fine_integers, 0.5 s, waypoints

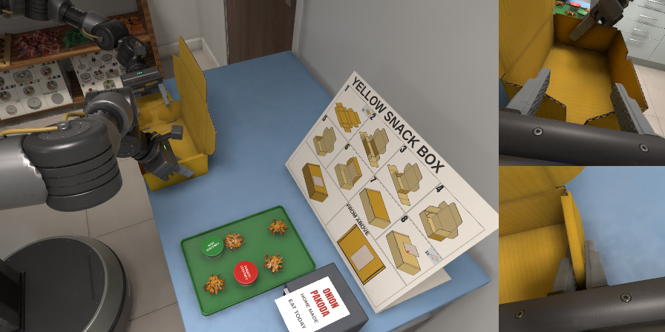R 602 -122 836, 55 2 -83, 3 -100 0, 9. L 569 103 878, 4 -96 -27, -100 -4 -2, 74. Base. Camera 540 -703 1528, 24 59 -77, 93 -37 0
60162,-12190,83617,-29992,-505,-9015,922,56919,10308,87798,14337,-13944,11068,7403,0,0,0

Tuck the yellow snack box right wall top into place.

60261,-12094,83496,-29901,-582,-9174,864,56789,10403,86887,14455,-13860,10877,5003,-2,0,2
